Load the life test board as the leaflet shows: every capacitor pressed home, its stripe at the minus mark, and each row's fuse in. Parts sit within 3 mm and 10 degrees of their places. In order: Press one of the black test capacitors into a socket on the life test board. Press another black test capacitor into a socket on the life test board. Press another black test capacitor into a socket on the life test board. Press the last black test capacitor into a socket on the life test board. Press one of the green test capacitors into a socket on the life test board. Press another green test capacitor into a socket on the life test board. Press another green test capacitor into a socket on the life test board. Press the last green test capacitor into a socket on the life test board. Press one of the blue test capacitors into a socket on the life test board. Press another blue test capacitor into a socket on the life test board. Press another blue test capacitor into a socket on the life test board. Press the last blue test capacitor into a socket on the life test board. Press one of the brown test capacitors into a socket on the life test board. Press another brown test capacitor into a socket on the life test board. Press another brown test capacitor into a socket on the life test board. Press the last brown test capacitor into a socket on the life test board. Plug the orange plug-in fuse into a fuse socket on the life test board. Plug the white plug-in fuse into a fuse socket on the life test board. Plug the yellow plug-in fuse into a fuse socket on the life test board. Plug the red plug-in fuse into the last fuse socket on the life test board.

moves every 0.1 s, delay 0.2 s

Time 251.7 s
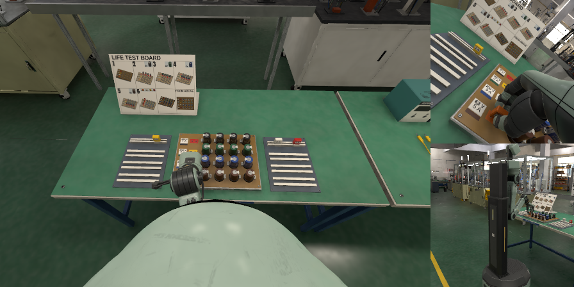C555 R471676335498600505498495600010t520543648i531572649m509571649r486551567e503663232 E500555

R500506500
R499506500
R499507500
R500500500
R500499500
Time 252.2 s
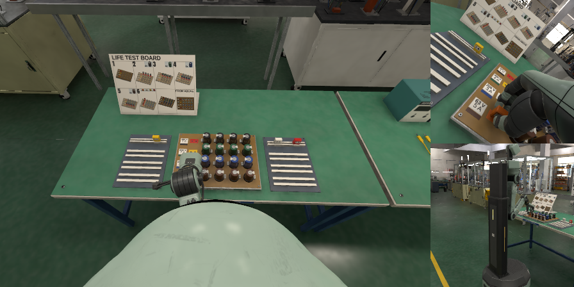C555 R471677336498600505498495600010t520543648i531572649m509571649r486551567e503663231 E500555

hold
hold
hold
hold
R499500500
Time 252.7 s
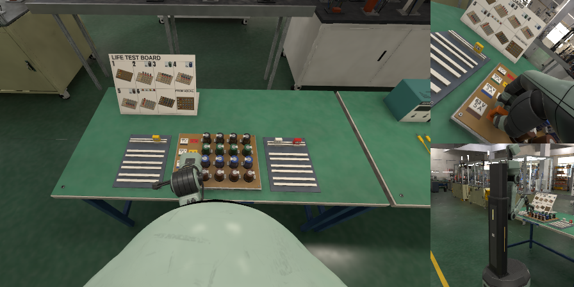C555 R471677335498600505498495600010t520543648i531572649m509571649r486551567e503663231 E500555

R499502500
R499504500
R500506500
R500507500
R500508500
R500509500
